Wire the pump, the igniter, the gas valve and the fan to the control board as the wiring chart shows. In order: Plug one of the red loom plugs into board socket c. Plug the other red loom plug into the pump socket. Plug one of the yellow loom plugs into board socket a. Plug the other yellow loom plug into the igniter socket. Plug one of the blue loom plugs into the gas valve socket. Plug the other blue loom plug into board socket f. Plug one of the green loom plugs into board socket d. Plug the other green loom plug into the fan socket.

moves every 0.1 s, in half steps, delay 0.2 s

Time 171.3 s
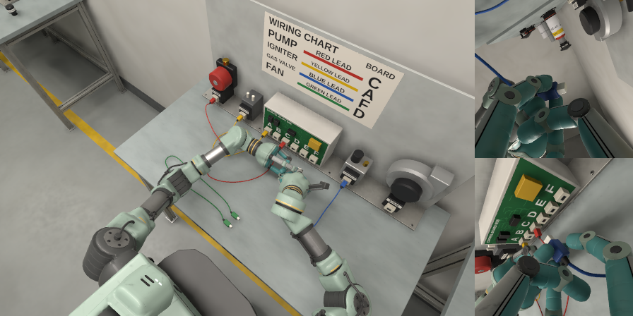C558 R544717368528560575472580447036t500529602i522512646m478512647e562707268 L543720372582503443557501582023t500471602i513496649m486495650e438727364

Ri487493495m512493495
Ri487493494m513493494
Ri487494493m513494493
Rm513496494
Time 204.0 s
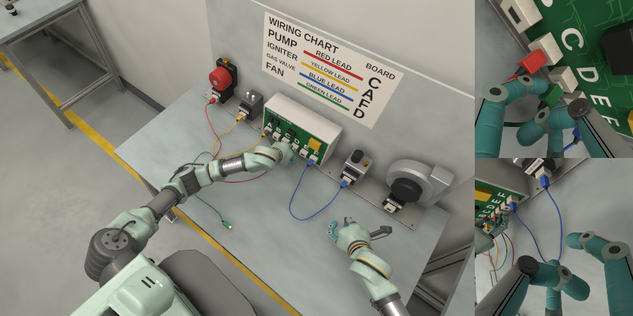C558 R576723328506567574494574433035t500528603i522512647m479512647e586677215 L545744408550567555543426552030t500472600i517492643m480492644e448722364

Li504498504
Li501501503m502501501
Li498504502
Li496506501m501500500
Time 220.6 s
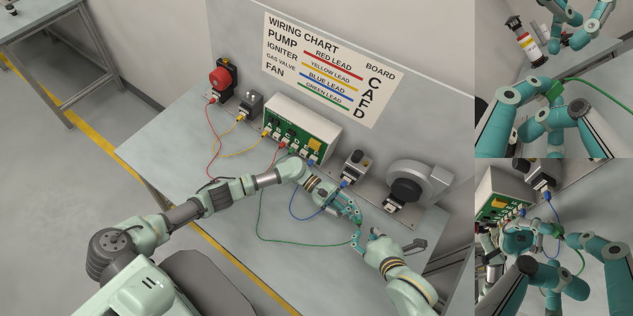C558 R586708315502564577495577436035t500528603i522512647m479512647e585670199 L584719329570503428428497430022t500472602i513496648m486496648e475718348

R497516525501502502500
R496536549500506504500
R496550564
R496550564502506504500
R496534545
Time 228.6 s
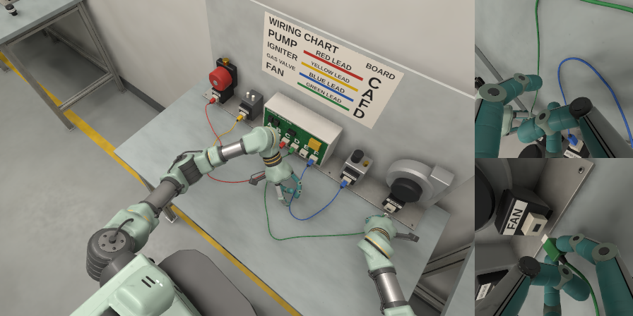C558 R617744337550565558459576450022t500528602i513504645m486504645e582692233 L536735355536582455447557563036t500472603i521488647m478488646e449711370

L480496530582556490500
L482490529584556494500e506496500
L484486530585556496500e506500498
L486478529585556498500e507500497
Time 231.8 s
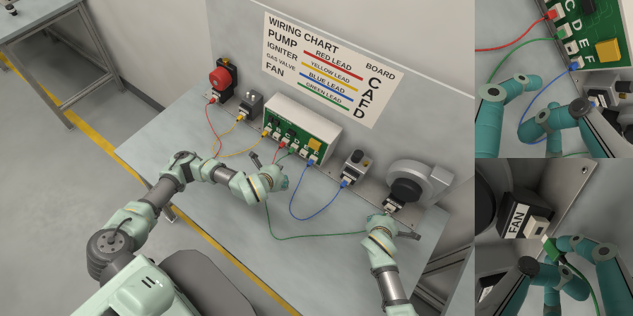C558 R619744338547565559457576451022t500528602i513504645m486504645e582692234 L530722373543567561538426555036t500472602i521488647m478488646e449708371

R506496509
R506496509
R506496509
R506496510502500499500
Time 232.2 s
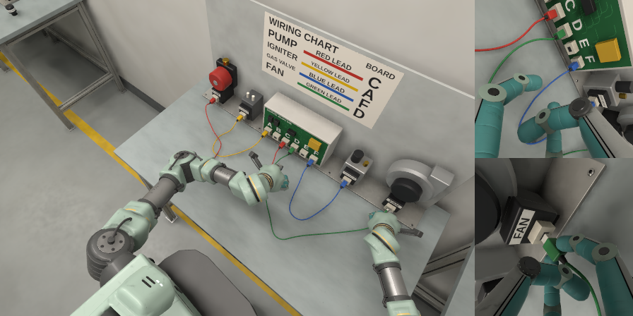C558 R620744340547565559456576451022t500528603i513504645m486504645e582691237 L530722373543567561538426555036t500472603i521488647m478488646e449708371

R506496509
hold
hold
hold
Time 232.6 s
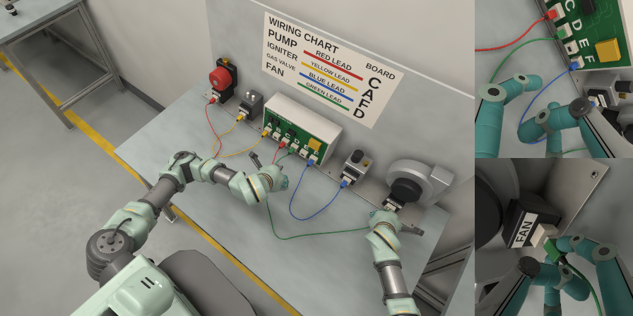C558 R621744341547565560456576451022t500528602i513505645m486505645e581691238 L530722373543567561538426555036t500472602i521488647m478488646e449708371

Ri505503500m495503500
Ri507504499m493504499
hold
R498498501t500500498i508504499m492504499
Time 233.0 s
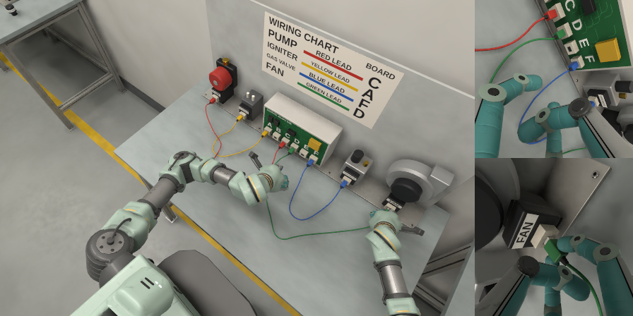C558 R622744342547565560457576451024t500528603i514506645m485506645e581691238 L530722373543567561538426555036t500472603i521488647m478488646e449708371

Rt500500497i503502501m498502501
Ri500501502m501501502
Rt500500499i497500502m503500502
Rm503500501
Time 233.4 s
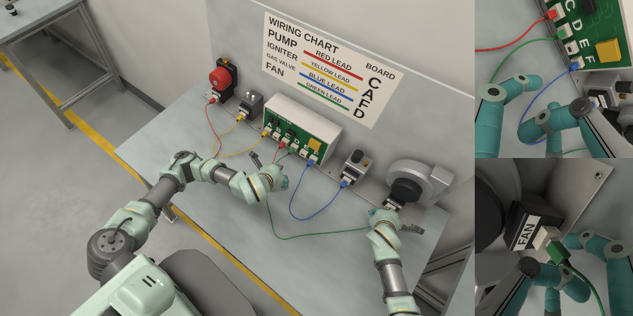C558 R622744342547565560457576452035t500528600i522510644m478510645e581691239 L530722373543567561538426555036t500472602i521488647m478488646e449708371

Rt500500502i498500501
hold
Rt500500502
hold
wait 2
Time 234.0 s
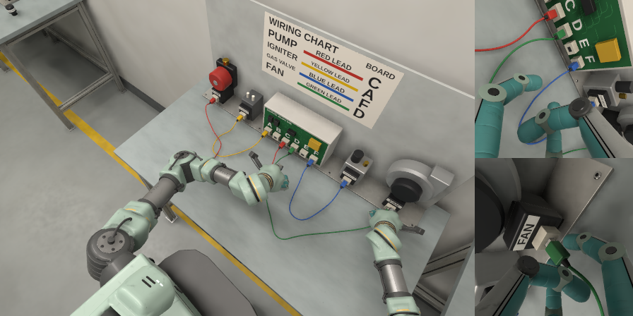C558 R622744342547565560457576452031t500528602i519510647m481510646e581691239 L530722373543567561538426555036t500472602i521488647m478488646e449708371

R489496489
R481496480
R477496475
R479496476
R485496484
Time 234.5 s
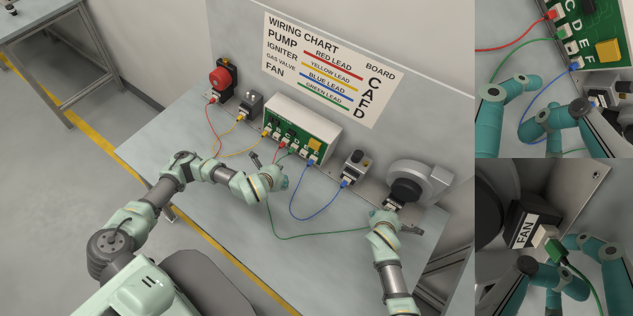C558 R620744341547565560457576452031t500528602i519510647m481510646e582692236 L530722373543567561538426555036t500472602i521488647m478488646e449708371

hold
hold
hold
hold
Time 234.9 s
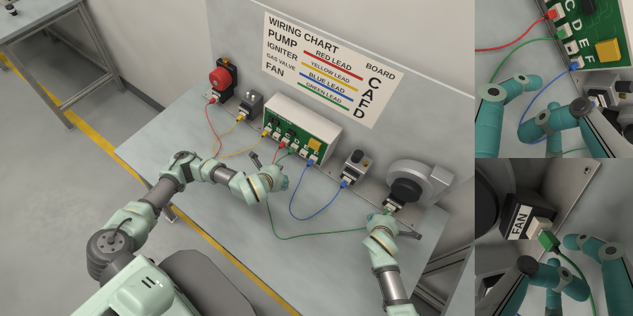C558 R619744338547565560457576452031t500528602i519510647m481510646e582692234 L530722373543567561538426555036t500472603i521488647m478488646e449708371

Ri492496500m507496501
Ri488493495m512494496
Ri487493495m512493495
Ri487493493m514492493
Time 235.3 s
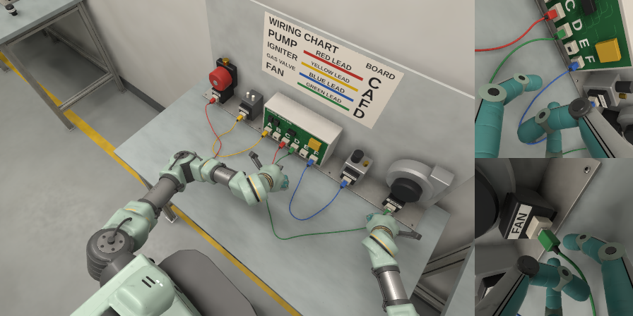C558 R618744338547565560457576452027t500528602i516509647m484509647e582692234 L530722373543567561538426555036t500472602i521488647m478488646e449708371

Ri488494494m512493493
Ri487494493m513494493
Ri487496493
Rt500500499m512497494
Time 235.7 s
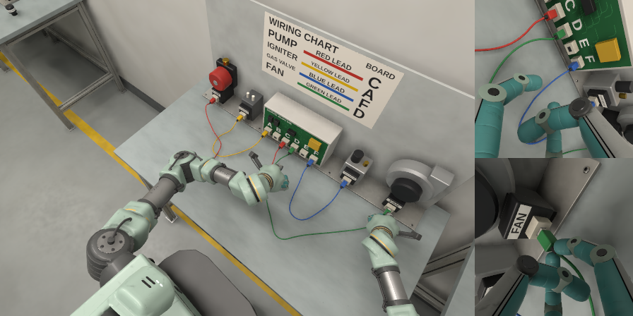C558 R618744338547565560457576452016t500528602i509503644m491503644e582692234 L530722373543567561538426555036t500472603i521488647m478488646e449708371

Rt500500498
hold
hold
hold
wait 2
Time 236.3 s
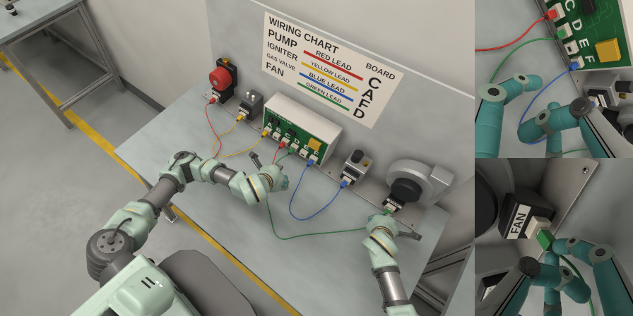C558 R618744338547565560456576451015t500528600i509502643m491502644e582692234 L530722373543567561538426555036t500472603i521488647m478488646e449708371

R502496504
R503494507
R508492514
R513490521
R516492524
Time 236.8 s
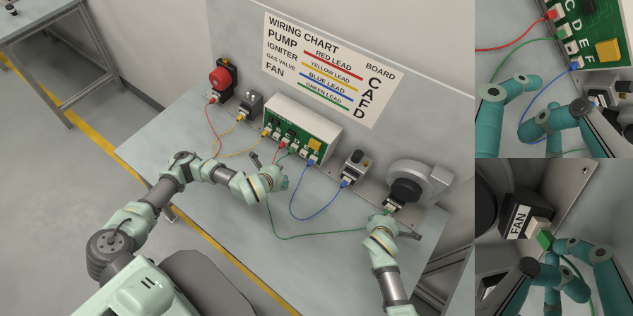C558 R619744338547565560456576451015t500528600i509503644m491503644e582692234 L530722373543567561538426555036t500472602i521488647m478488646e449708371

R519492525t500499499
Ri487494492m512494493
Ri487493493m512493493
R503498507t500500501
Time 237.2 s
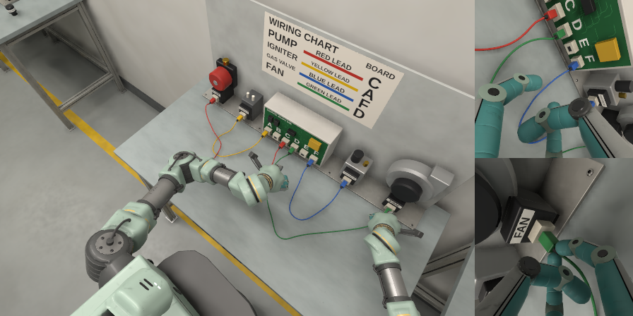C558 R620743340547566559456575451018t500528600i509507644m491507645e582691236 L530722372543567561538425555036t500472603i521488647m478488646e449708371

R498502501
R494506496t500501502
R491506493
hold
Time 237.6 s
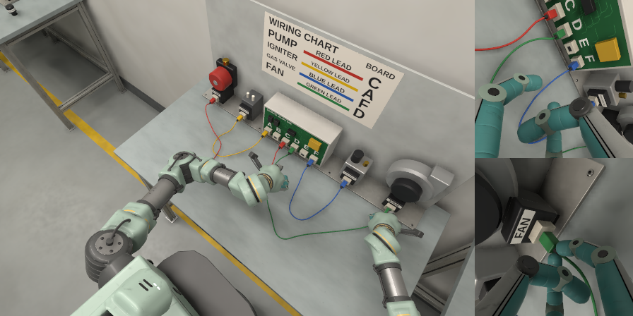C558 R620744339547566559456575451016t500528601i508505644m490506644e582691236 L530722373543567561538426555036t500472603i521488647m478488646e449708371

hold
Rt500499498
hold
Rm512498494
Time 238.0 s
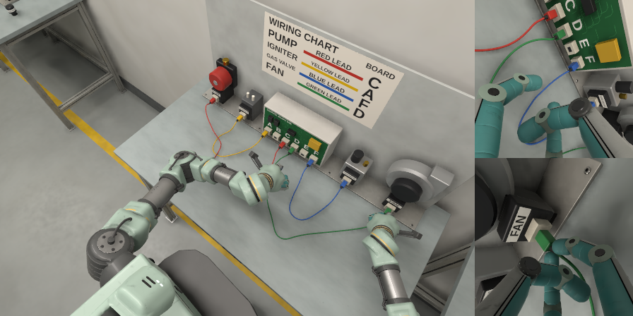C558 R619744339547565560457576451015t500528601i508502643m491502644e582692235 L530722373543567561538426555036t500472602i521488647m478488646e449708371

hold
Rt500501501i504503499m495503499
Ri507504499m493504499
Rt500501502
Rt500500502i507504499m493504499
Ri509507502m490507502
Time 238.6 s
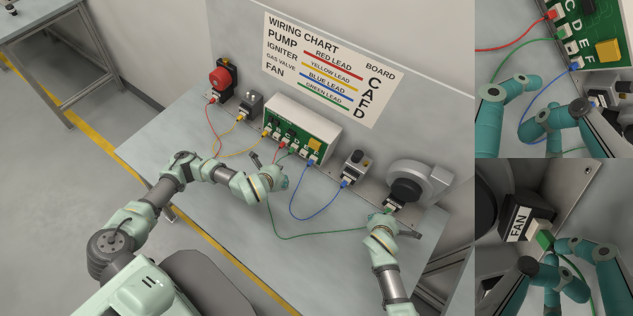C558 R619744339547565560457576452020t500528600i512504642m487504643e582692235 L530722373543567561538426555036t500472603i521488647m478488646e449708371

Rt500500498i508506503m493506503
Ri505505504m496505504
hold
hold
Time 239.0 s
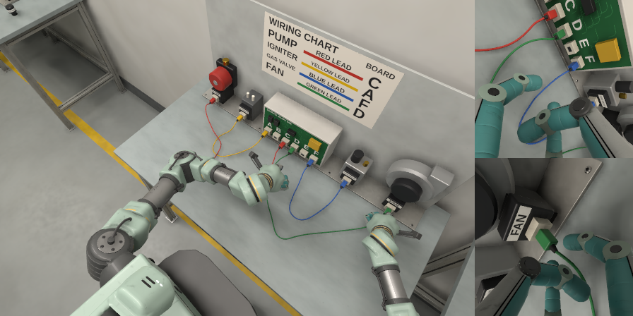C558 R619744339547565560457576452034t500528601i521510644m478511645e582692235 L530722373543567561538426555036t500472602i521488647m478488646e449708371

hold
R473478470t500500501
R447458439
R419434406500498500500t500500502
R402420386498494501500t500500502
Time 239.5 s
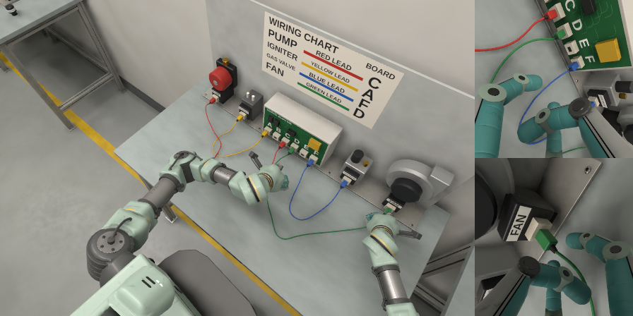C558 R619744339547565560457576451036t500528600i522512646m478512646e582692234 L530722373543567561538426555036t500472602i521488647m478488646e449708371

R396412376497484499500
R399410379495474498500
R416420400493462499500
R437434424493458499500
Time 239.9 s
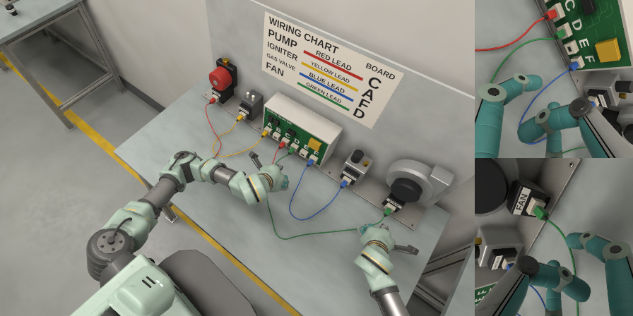C558 R606734323545565561458576450036t500528602i522512646m478512646e585687218 L530722373543567561538426555036t500472603i521488647m478488646e449708371

R460456456494466500500
hold
hold
R495496498500496500500
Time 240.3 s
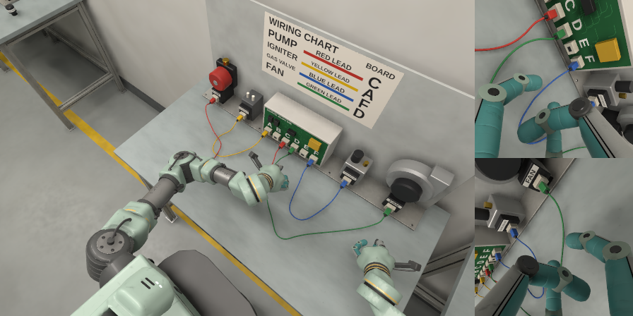C558 R595723310534567566469575441036t500528602i522512646m478512646e585679201 L530722373543567561538426555036t500472602i521488647m478488646e449708371

hold
hold
hold
R496488495t500488519i497499500m503499500 L490490497t500512520i496502500m504502500
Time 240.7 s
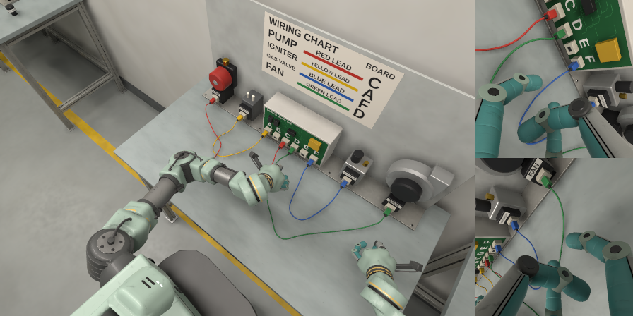C558 R594722309531567567472574439036t500528602i522512646m478512646e585679200 L530722373543567561538426555036t500472603i521488647m478488646e449708371

R495482489t500454541i505503500m496503500 L486482497t500546541i504497500m497498500
R497472482t500441540i512508500m488507500 L479472496t500561540i511493500m489493500
R497466476t500437526i520512500m480511500 L474466495t500559525i520488500m481489500
R499458470t500454508i523514500m476514500 L467460494t500541508i523486500m477486500
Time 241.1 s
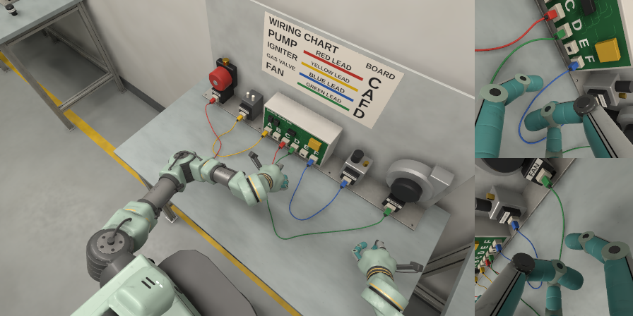C558 R594721308531567567472574439022t500505631i522513646m478513646e585678198 L529721372543567561538426555020t500495632i521488647m479488646e448707372

R497456467t500463502i525514500m475514500 L465456493t500536502i525486500m475486500e487454520
R496452465t500469500i525514500m475515500 L463452493t500532500i525486499m475485500e483432526
R496452465t500470500i525514500m475514500 L463452493t500531499i525486499m475486500e478418531
R495456467t500482500i518511499m482511499 L465456495t500520500i520489499m481489500e477414529
